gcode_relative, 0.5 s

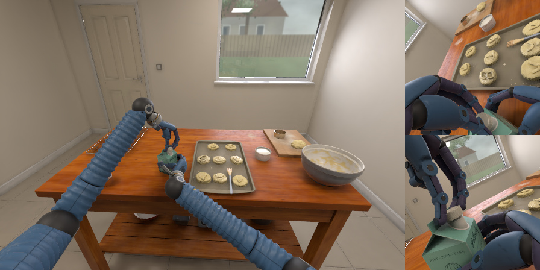R 816 224 54, 65 69 -31, 75 -65 12, 73, tips 15 -2 144, 23 86 143, 6 86 143, -10 88 137. L 815 212 141, -3 4 -100, -71 70 5, 24, tips 15 -22 144, 24 -62 142, 6 -60 142, -10 -36 58. Camera 110 8 567, 89 5 -45, 5 -100 0

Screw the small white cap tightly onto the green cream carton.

T1 G91 G1 X0.0 Y0.0 Z0.0 A0.0 B0.0 C0.0 S58.7
T2 G91 G1 X-1.9 Y-1.0 Z0.4 A-1.8 B-1.6 C16.9 S27.1
T2 M100 (thumb) -1.0 12.9 -0.1
T2 M100 (index) 2.4 -10.2 3.2
T2 M100 (middle) 0.0 -6.1 1.7
